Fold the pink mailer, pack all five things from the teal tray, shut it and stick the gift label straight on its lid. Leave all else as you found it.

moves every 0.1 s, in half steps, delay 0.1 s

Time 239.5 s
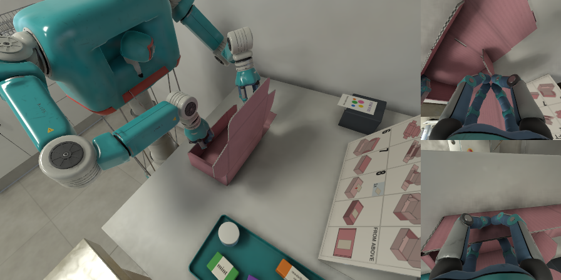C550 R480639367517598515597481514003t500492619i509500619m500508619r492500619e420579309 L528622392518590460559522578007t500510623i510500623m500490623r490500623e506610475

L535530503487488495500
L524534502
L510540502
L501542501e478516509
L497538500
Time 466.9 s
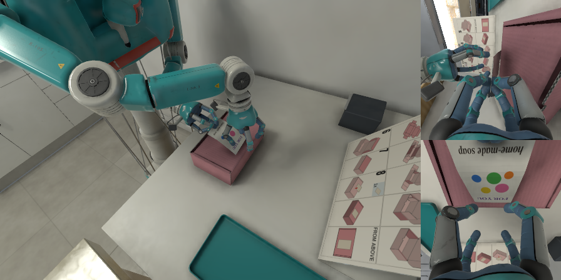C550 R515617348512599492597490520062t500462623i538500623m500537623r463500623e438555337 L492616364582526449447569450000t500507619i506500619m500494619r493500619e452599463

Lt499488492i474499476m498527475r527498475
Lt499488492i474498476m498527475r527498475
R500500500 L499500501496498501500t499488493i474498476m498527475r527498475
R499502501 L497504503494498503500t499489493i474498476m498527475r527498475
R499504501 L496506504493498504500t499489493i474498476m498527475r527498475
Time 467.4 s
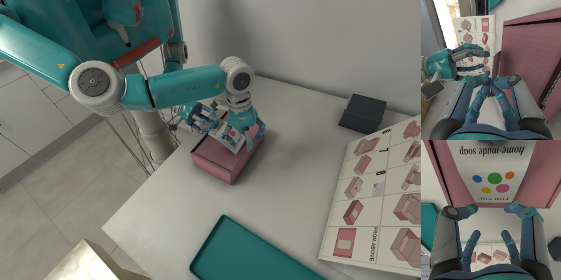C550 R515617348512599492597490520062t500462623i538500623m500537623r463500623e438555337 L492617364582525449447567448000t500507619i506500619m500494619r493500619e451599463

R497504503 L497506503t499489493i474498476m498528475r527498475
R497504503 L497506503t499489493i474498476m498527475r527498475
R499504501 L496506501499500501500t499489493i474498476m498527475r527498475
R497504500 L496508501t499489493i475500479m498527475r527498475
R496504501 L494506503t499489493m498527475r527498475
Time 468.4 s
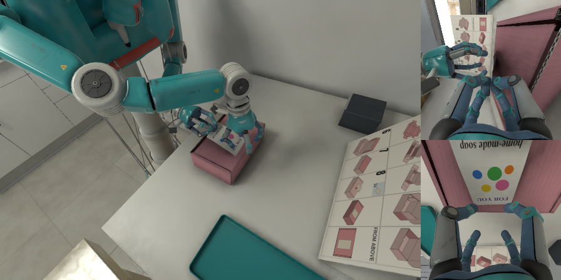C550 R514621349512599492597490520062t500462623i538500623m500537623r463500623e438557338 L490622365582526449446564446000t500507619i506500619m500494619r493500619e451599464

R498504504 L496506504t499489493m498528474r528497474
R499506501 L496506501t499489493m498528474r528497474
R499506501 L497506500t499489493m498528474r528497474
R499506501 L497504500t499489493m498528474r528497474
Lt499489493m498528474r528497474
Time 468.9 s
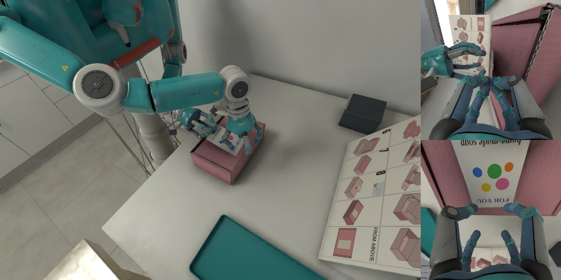C550 R514623349512599492597490520062t500462623i538500623m500537623r463500623e438558339 L490625365582526449446564446000t500507619i506500619m500494619r493500619e451599464

Lt499489493m498528474r528497474
Lt499489493m498528473r528497473
L500496500t499489493m498528473r528497473
Lt499489493m498528473r528497473
L501496501500502500500t499489493m498528473r528497473
L503496503500504500500t499490493m498528473r528497473
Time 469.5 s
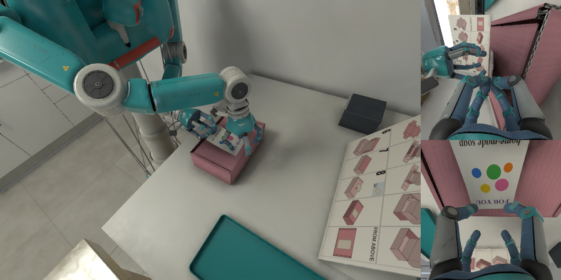C550 R514624349512599492597490520062t500462623i538500623m500537623r463500623e438558339 L490625365582526448446564446000t500507619i506500619m500494619r493500619e451599464

L501498504500506500500t499490493m498528473r528497473
L501498504500506500500t499490493m498528473r528497473
L501498501500504500500t499490494m498528473r528497474
L501496501500504500500t500484488m500526478r526500478
L501496501
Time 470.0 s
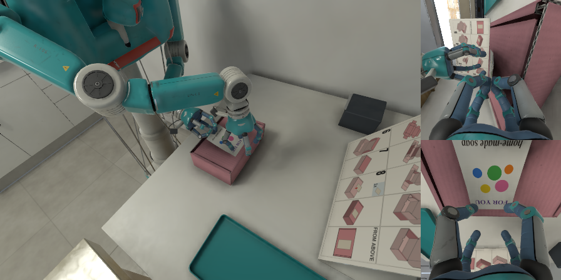C550 R514624349512599492597490520062t500462623i538500623m500537623r463500623e438558339 L490625366579526445443564449000t500507619i506500619m500494619r493500619e452600466

hold
hold
R497498500 L500496500
R496502501 L501496499500498500500
R496504501
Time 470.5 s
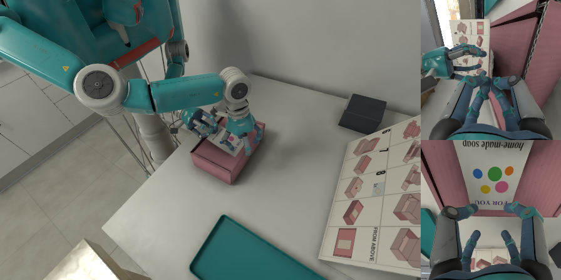C550 R514624349512599492597490520062t500462623i538500623m500537623r463500623e437558339 L491625366579526445443564449000t500507619i506500619m500494619r493500619e453600467

R497506503
R497506503
R497504503
hold
hold
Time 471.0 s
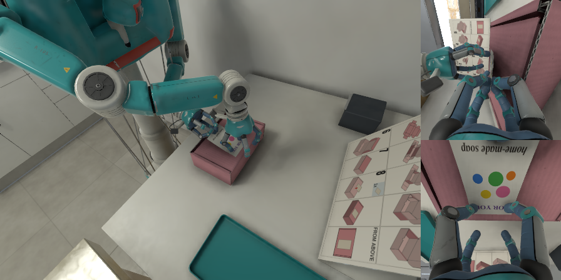C550 R513626350512599492597490520062t500462623i538500623m500537623r463500623e437559340 L491625366579526445443564449000t500507619i506500619m500494619r493500619e452600466

hold
R499500501
R499504501
R499508501
R500510500
R499512499
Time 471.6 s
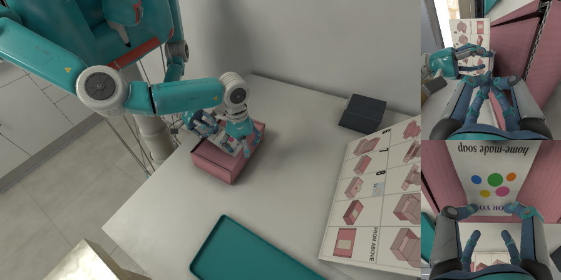C550 R513627350512599492597490520062t500462623i537500623m500537623r463500623e437559340 L491625366579526445443564449000t500506619i506500619m500494619r493500619e452600466

R499514499500502500500
hold
R499514499t500500501
hold
hold
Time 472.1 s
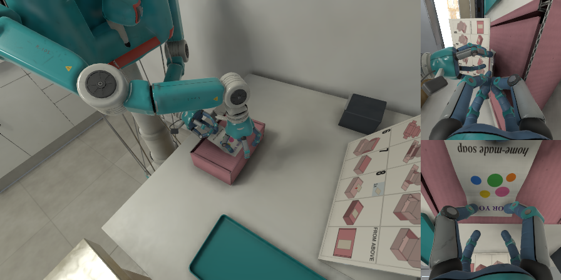C550 R513628350511599493598490520062t500462623i537500622m500537623r463500623e438559341 L491625366579526445443564449000t500506619i506500619m500494619r493500619e453600466

R499516499
hold
Ri501500502
R499514499t500500501
hold
R499516499
hold
Rt500500501
Ri502500502
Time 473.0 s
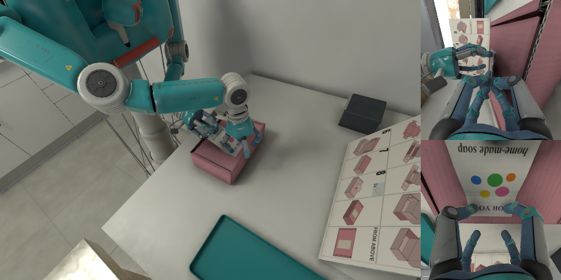C550 R513628350511599493598491520061t500462623i537500623m500537623r463500623e438559342 L491625366579526445443564449000t500506619i506500619m500494619r493500619e453600466

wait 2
L500494500t500487490i477499481m500524480r524499480
L500492500t500491494i483500488m500518487r518500487
L500490500t500497498i494500496m500507496r507500496
L500490500t500501500i501500500m500499500r499500500
Ri503500501 L500490500t500502500i502500500m500498500r498500500
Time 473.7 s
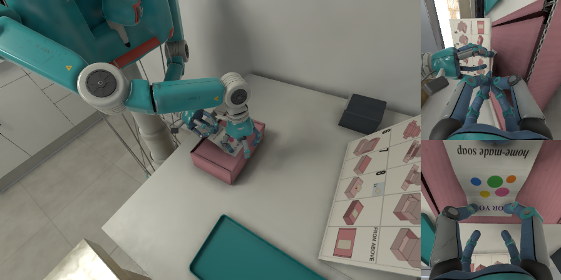C550 R513628350511599493598491520061t500462623i537500623m500537623r463500623e438559342 L491624365579526445443564449001t500507619i507500619m500493620r493500619e453600466

R499516499 L500490500t500500499i499500500m500500499r499500500
L501490501t500501500i500500499m500500499r499500500
L500490500t500507501i507500500m500493500r493500501
Lt500514502i514500501m500487502r486500502
L500494500t500519504i516500503m500484503r482500503
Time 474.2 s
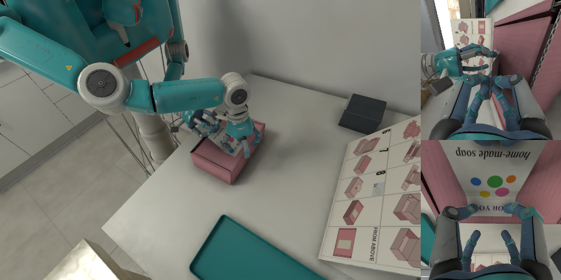C550 R513628350511599493598491520061t500462623i537500623m500537623r463500623e438559342 L492623365579526445443564449007t500509619i511500619m500489619r491500619e453600466

Lt500521505i511500503m500490503r479500504
Lt500523506i505500502r477500506
Lt500524506r476500506
Ri503500501 Lt500504502r497500502
Lt500493500i500500501r506500500
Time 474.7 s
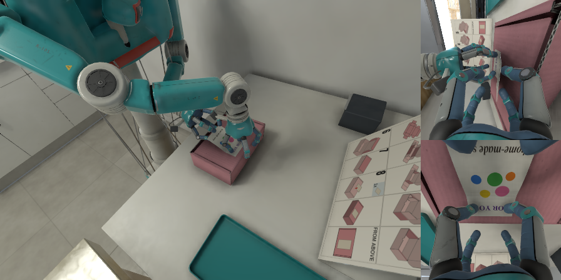C550 R513628350511599493598491520061t500463623i538500623m500537623r463500623e438559342 L491622365579526445443564449044t500534624i523500623m500476623r467500624e453600466

Lt500490499
Ri503500502 L503498500r506500499
Rt500499500 L504500499
Lt500499500
hold
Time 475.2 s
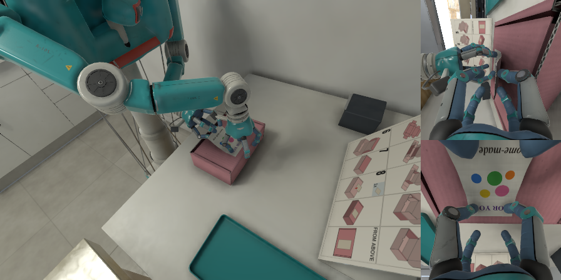C550 R513628350511599493598491520061t500463623i537500623m500537623r463500623e438559342 L492623365579526445443564449035t500524623i524500623m500476623r476500623e453600466

hold
L499496501
L496494504
L494494505
Ri504500501 L493496504
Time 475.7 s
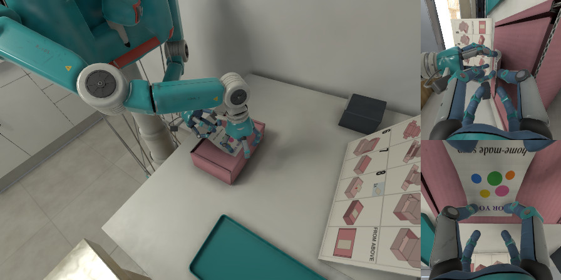C550 R513628350511599493598490520061t500463623i537500623m500537623r463500623e438559341 L491622366579526445443564449034t500524623i524500623m500476623r476500623e452600467

L491496505
L491496505
Ri504500502 L493496507
L493496507
L491494505
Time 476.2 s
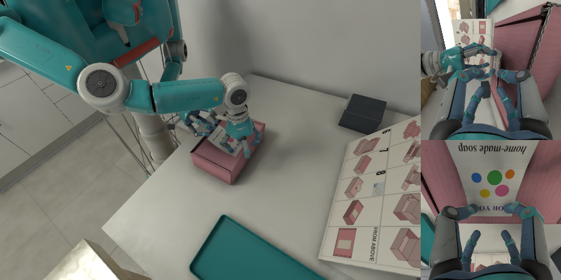C550 R513628350511599493598490520061t500463623i538500623m500537623r463500623e438559341 L488621368579526445443564449034t500524623i524500623m500476623r476500623e451600468

L490494507e501500504
L490494507e501502507
Rt500499501 L494496505
L494496505
L494494505
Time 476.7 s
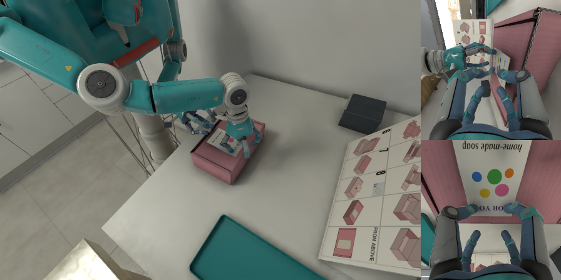C550 R513628350511599493598490520061t500463623i537500623m500537623r463500623e438559341 L486621369579526445443564449034t500524623i524500623m500476623r476500623e450600470

L496496504
L499498501
L500498500
Ri505500502
hold
L504490507
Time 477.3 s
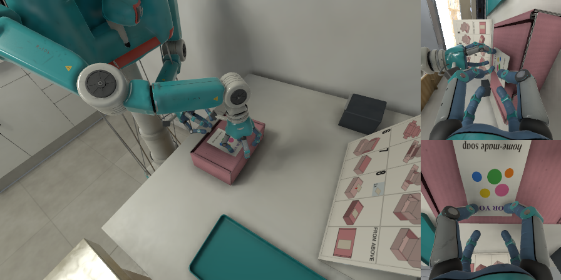C550 R513628350511599493598490520061t500463623i537500623m500537623r463500623e438559341 L485620370579526445443564449034t500524623i524500623m500476623r476500623e449600471

L509478522
Rt500498501 L520470536i501500500
L532464547501498499500
L544466552t500501500i502500500m500498500r499500500
L553474552501496499500
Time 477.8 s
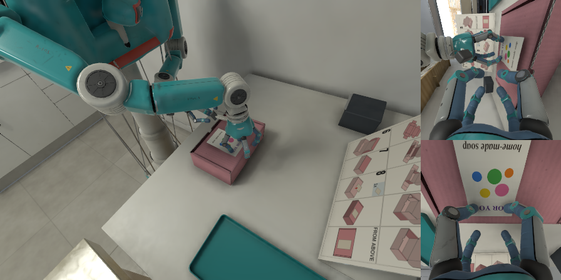C550 R513628350511599493598490520061t500463623i537500623m500537623r463500623e438559341 L490614379580526445444565449034t500524623i524500623m500476623r476500623e450601479

L557480551501494499500t500502500i502500500m500498500r498500500e528498542
L559482549501494499500
R499512499 L561480549501494499500t500502500i502500500m500498500r498500500
R497504500t500498500 L560480548501494499500r498500500
R497496500 L557480548501496499500t500502500i502500500m500498500r498500500
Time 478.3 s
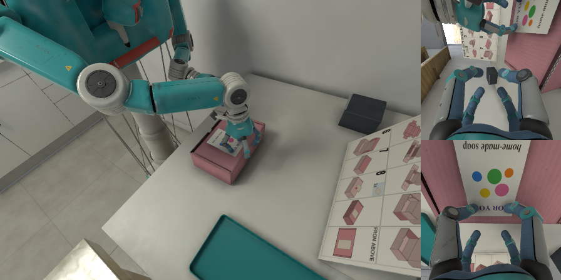C550 R513628350511599493598490520061t500463624i537500624m500537623r463500623e438559341 L505609393582526450447566447039t500526623i526500623m500474623r474500623e457600491

R497488500 L556480549501496499500r498500500e532490538
R497482500t500501500i504500500 L557480551501494499500t500502500i502500500m500498500r498500500e535488538
R500478500i499500499 L560480551501494499500r498500500e534486537
R500478500i496500498 L550482543501496499500e527486532
R499482501 L534486531501496499500
